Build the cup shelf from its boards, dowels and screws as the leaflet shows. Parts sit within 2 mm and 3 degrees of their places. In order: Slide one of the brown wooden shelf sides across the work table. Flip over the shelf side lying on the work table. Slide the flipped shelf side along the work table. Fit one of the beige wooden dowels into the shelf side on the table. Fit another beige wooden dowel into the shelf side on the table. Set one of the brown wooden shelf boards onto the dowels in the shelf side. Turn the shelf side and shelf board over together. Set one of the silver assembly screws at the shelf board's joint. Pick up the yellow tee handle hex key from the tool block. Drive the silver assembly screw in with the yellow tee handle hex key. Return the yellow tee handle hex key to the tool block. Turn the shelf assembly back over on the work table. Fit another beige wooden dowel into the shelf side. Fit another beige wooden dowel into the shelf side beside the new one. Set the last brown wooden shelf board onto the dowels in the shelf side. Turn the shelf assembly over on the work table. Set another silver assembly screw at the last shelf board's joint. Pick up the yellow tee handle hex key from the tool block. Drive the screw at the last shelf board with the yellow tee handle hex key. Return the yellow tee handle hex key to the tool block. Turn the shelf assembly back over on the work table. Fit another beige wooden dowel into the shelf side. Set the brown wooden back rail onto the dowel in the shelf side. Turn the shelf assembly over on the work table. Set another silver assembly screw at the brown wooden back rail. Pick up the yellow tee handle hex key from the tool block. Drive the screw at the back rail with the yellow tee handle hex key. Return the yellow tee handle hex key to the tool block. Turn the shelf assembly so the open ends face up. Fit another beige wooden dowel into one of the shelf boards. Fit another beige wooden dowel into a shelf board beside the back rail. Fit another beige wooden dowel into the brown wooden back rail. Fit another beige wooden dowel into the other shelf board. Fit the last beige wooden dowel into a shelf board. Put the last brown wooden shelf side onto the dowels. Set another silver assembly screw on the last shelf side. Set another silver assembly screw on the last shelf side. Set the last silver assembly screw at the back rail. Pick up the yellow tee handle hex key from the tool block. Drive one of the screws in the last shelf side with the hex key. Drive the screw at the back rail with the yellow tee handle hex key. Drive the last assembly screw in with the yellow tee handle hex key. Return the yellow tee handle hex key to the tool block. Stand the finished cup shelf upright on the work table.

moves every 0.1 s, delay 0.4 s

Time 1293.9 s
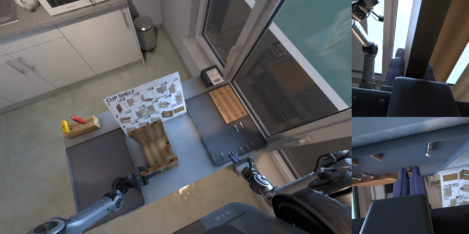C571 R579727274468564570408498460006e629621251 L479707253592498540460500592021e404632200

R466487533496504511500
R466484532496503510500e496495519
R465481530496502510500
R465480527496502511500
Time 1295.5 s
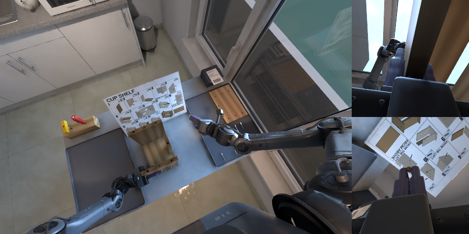C571 R518690319439553559426435482006e625612276 L479707253592498540460500592021e404632200

R466464497492496509500
R468464493491496508500
R471466491490496507500
R483479494494497504500
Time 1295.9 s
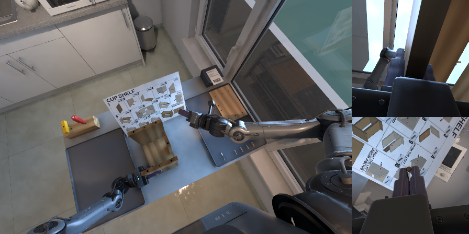C571 R503675321429549551437423487006e623610281 L479707253592498540460500592021e404632200

hold
hold
R500500501
hold
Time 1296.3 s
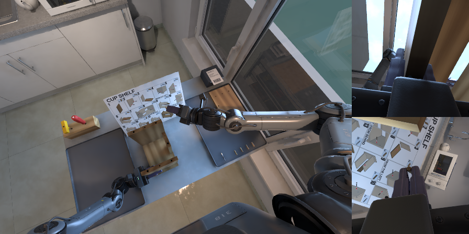C571 R489660318421547540447415495006e619608287 L479707253592498540460500592021e405632200

hold
hold
R500500501
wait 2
R488486493495498503500
R477472485490496505500
R473468479487494504500
R474470474486494503500e486494517
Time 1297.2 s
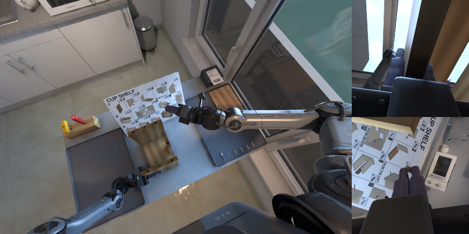C571 R489660318421547539447415495006e619608287 L479707253592498540460500592021e404632200

R478473471485494502500
R481478469485494500500
R485485469485494498500
R488489469484495497500
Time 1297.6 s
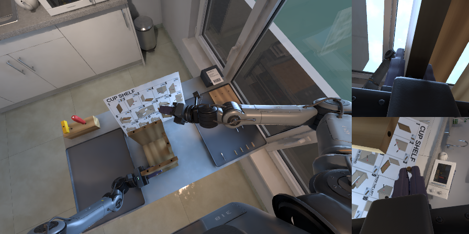C571 R481650312417547529452412503006e616607291 L479707253592498540460500592021e405632200

R490493471484496495500
R492496471485496494500
R494499471485497493500
R496501472485498492500
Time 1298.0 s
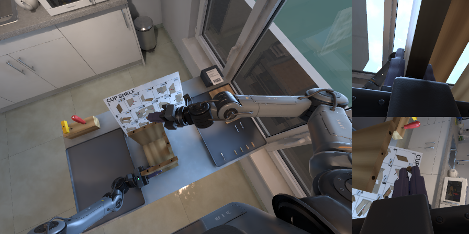C571 R473641298414551511452415519006e608606297 L479707253592498540460500592021e405632200

R499503474486498491500
R501505475486499490500
R502505477486500489500
R502505478487500489500
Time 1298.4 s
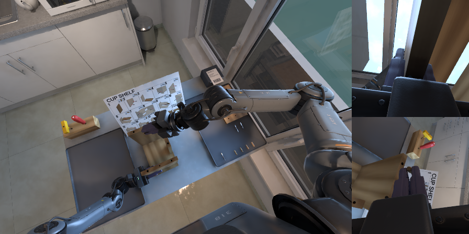C571 R469639285419558493443426535006e599606303 L479707253592498540460500592021e405632200

R502506478488500489500
R503506477488501488500
R504506478488502487500
R504506479488502488500e479497506
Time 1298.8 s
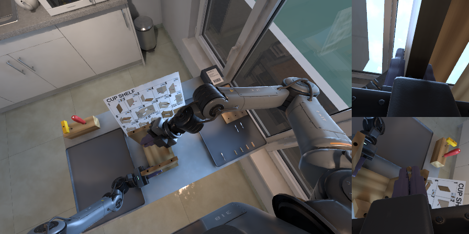C571 R469641274429567479433444549006e590605306 L479707253592498540460500592021e405632200

R504506479489501488500
R505505480490502487500
R504507481490502488500
R502510483492501490500
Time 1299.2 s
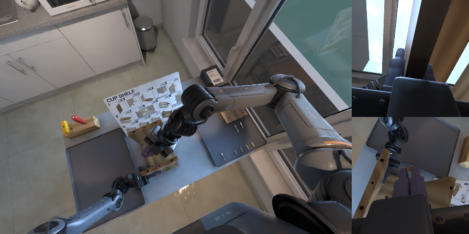C571 R471643263441573466426467559006e581605309 L479707253592498540460500592021e405632200

R500516488495501494500
R498519493498501497500
R497518497499500499500
R498515499
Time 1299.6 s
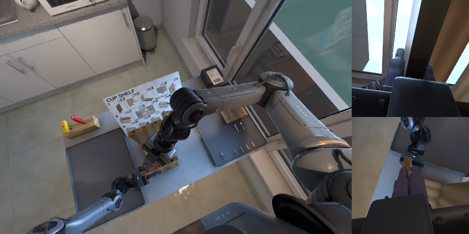C571 R472645254454577456424492565006e572605310 L479707253592498540460500592021e404632201

R499510500500500500500
R499504500
R499501501
hold
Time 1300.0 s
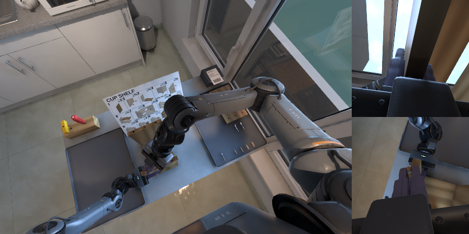C571 R472653250458577452424500566006e569609308 L479707253592498540460500592021e404632201

hold
hold
hold
R501500501500500501500
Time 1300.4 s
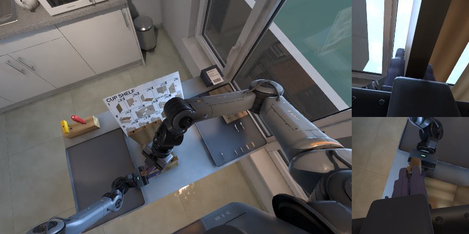C571 R471656250458577452424500566006e569610307 L479707253592498540460500592021e404632200

hold
R501499501
R500499501
hold
R500501501499500500500
hold
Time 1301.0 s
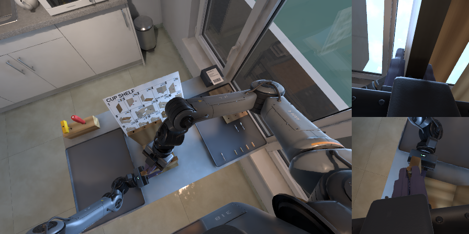C571 R472656250457577452425499566006e570610307 L479707253592498540460500592021e404632201

R500501500
R500502500
hold
R499501501
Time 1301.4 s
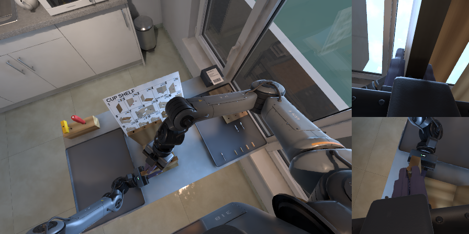C571 R472656251457576451425500566006e571610307 L479707253592498540460500592021e404632200

R499502501
R500502500
R500502500
hold
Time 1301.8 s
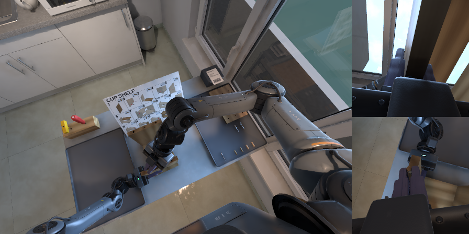C571 R472657251457576451425500566006e571611307 L479707253592498540460500592021e404632200

R500502500 L500499500499500501500
R500503500
hold
R500503500
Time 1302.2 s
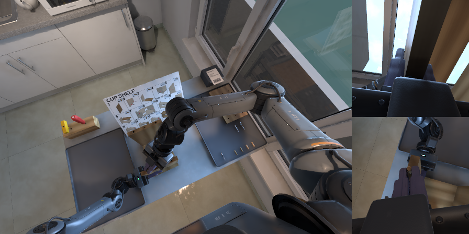C571 R472657251457576451425500566006e571611307 L479707253592498540460500592021e404632200

hold
hold
R500504501
hold
R500505501
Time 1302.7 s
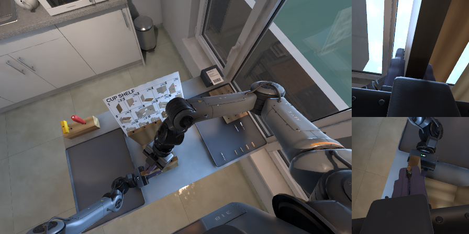C570 R472657251457576451424500566006e571611307 L479707253592498540460500592021e404632200

hold
hold
R500504501501500499510
R500503500
hold
